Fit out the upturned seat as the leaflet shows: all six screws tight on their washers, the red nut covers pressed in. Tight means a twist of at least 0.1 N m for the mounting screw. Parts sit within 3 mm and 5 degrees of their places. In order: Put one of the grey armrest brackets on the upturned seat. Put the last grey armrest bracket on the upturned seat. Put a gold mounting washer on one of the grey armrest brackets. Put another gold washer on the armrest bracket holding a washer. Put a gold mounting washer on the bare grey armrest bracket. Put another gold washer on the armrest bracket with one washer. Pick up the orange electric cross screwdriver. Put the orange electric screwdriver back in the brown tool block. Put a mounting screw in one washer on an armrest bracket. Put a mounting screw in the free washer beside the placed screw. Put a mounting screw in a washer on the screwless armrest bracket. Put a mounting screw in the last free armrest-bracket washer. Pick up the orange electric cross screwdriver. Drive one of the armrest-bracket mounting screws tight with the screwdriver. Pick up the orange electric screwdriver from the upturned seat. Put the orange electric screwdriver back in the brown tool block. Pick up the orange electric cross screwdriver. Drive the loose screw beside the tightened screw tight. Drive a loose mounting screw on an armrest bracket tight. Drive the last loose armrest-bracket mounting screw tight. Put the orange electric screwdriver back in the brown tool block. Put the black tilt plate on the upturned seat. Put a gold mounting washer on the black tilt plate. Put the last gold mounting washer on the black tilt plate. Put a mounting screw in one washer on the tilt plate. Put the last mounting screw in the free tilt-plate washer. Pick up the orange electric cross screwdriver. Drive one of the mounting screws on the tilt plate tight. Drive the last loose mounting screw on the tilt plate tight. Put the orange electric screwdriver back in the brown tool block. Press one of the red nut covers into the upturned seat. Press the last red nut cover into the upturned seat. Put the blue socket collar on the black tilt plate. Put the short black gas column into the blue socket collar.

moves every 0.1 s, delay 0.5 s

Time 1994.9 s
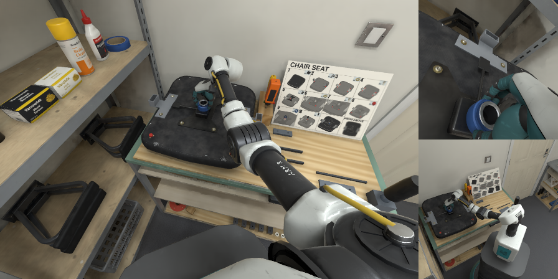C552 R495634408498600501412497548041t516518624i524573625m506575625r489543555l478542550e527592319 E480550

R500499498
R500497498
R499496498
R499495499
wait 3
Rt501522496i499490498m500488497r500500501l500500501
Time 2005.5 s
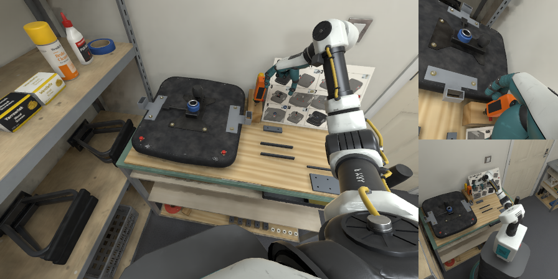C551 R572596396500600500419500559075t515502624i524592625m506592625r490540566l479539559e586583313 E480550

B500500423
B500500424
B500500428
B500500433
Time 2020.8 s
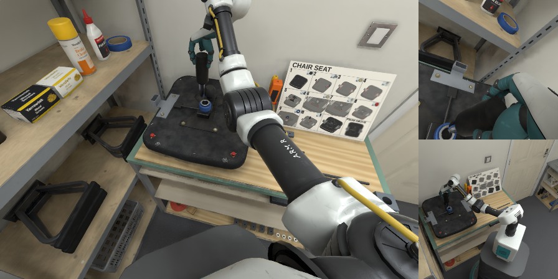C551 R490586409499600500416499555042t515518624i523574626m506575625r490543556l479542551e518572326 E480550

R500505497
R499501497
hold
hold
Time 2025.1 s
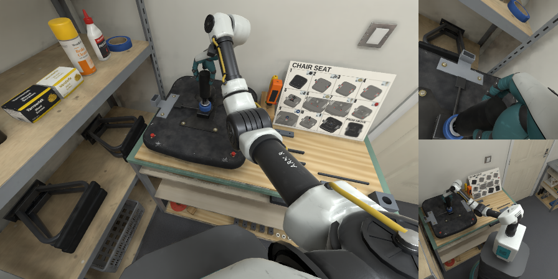C551 R492603408499600501416499555041t515518624i523574626m506575625r490543556l479542551e521584323 E480550

R500507498
R500508498
R500509498
R500510498
R500511498
hold
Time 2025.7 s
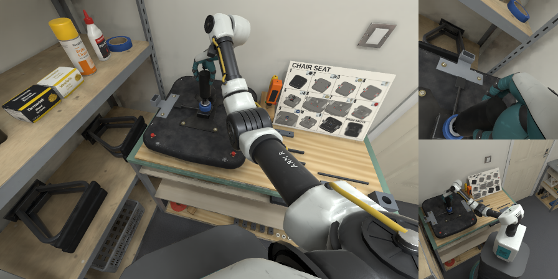C551 R492603409499600501416499555041t515518624i523574625m507575625r490543556l479542551e521584324 E480550

R500512499
R500513499
Ri499483496m499483495
R501513499
R501513499
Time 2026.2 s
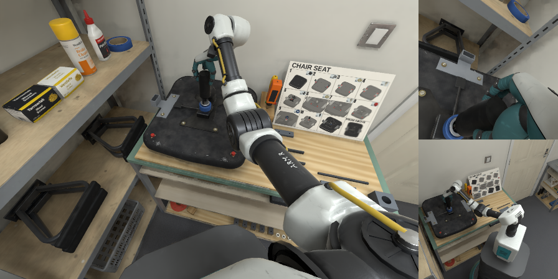C551 R497602409499600502416498555041t515517624i523574625m506574625r490543556l479542551e526584323 E480550

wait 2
R500510498
R500507498
R500504498
R501501498
R501499498
R501496498
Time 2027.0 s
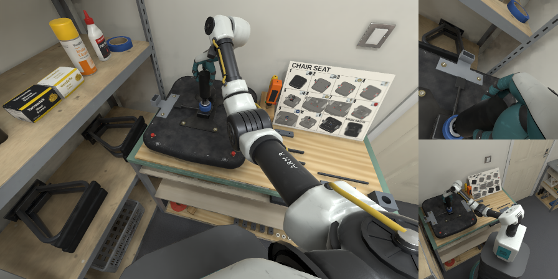C551 R497602409498600502416498555041t515517624i525573625m506574625r490543556l479542551e526584324 E480550

R500495498
R500494498
R500492498
R499491498
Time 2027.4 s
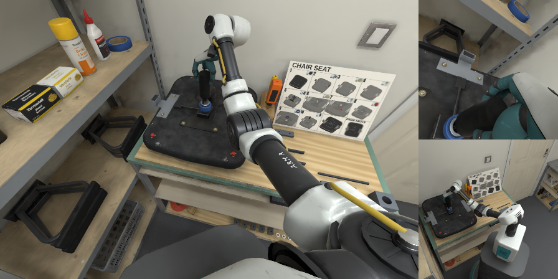C551 R492603409499600501416498555041t515517624i525573625m506574625r490543556l479542551e521585324 E480550

R499491498
R499493498
R499494498
R499494499
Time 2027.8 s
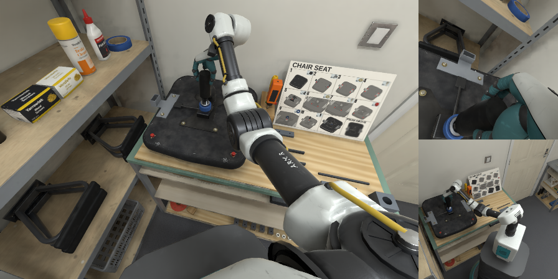C551 R493603408499600500416499555041t515517624i525573625m506574625r490543556l479542551e521584323 E480550

hold
hold
hold
hold
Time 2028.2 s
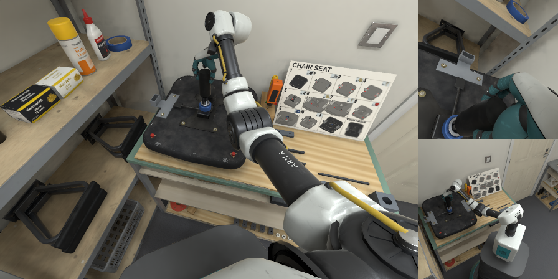C551 R492601408499600500416499555041t515517624i525573625m506574625r490543556l479542551e521584323 E480550

hold
R500494498
R500491498
R499487498
R499487497
R499487497
R499488498
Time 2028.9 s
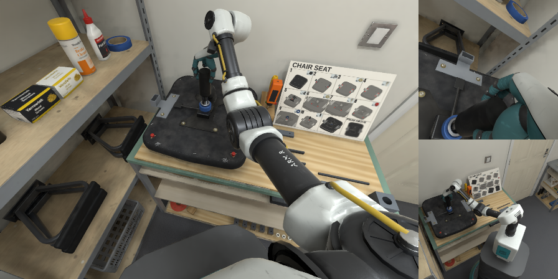C551 R492601408499600500416499555041t515517624i525573625m506574625r490543556l479542551e521583323 E480550

R499488499
R499490498
hold
hold
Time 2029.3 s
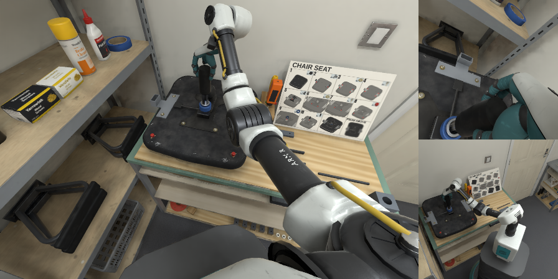C551 R492597408499600500416499555041t515517624i525573625m506574625r490543556l479542551e521582324 E480550

R500496498
hold
hold
R499497498
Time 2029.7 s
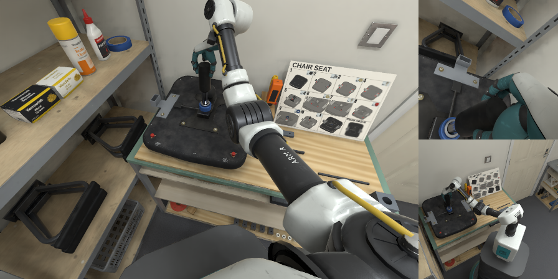C551 R492594408499600500416499555041t515517624i525573625m506574625r490543556l479542551e520579325 E480550

R499499499
R500500498
R500501498
R500501498
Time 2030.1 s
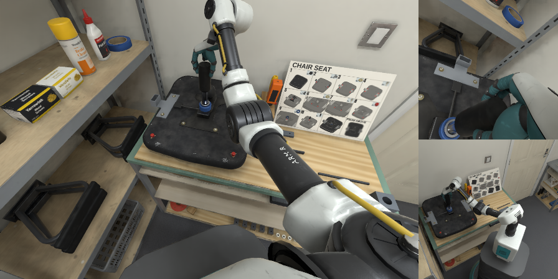C551 R492594408499600500416499555041t515517624i525573625m506574625r490543556l479542551e521579325 E480550

R500502498
R499503498
R499502498
R499502498
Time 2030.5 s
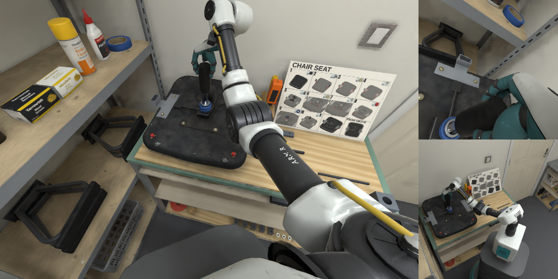C551 R492595408499600500416499555041t515517624i525573625m506574625r490543556l479542551e521580325 E480550

R500502498
R500503498
R500503498
R499503498
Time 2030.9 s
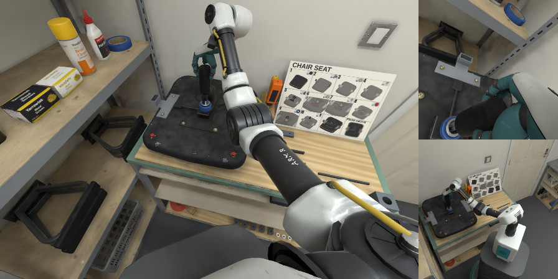C551 R492598408499600500416499555041t515517624i525573625m506574625r490543556l479542551e521581324 E480550

R500502498
R500502498
R500501498
R499502498
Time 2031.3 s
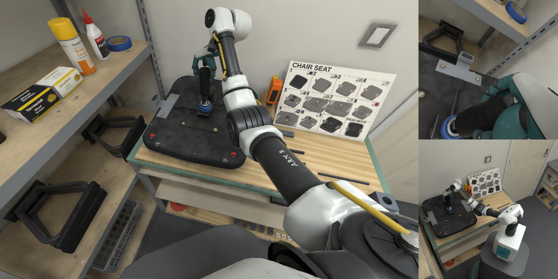C551 R493600408499600500416499555041t515517624i525573625m506574625r490543556l479542551e521582324 E480550

R499502498
R499504497
R499506498
R500508498m500483494l500500501
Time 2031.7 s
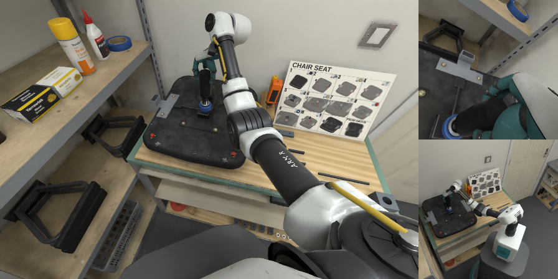C551 R493603408499600500416499555041t515517624i525573625m506574625r490543556l479542551e521584323 E480550

R500510499
R499513499t503538489i497479495m500481494
R499514499l501500500
R499516499
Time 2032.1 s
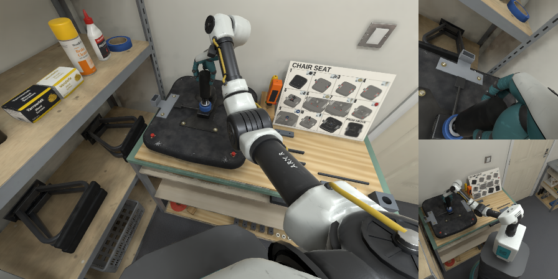C551 R492603409499600501416498555042t515517624i525574625m506574625r490543556l477542551e521584323 E480550

R499517500
R499518500
R500519499
R500520499
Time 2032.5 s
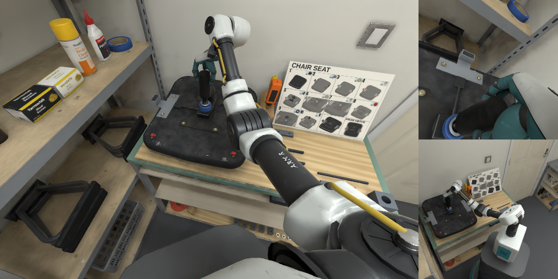C551 R497602409499600502416498555043t515517624i525575626m506574625r490543556l476541551e526583324 E480550

R499521500
R499521500
R499522500
hold
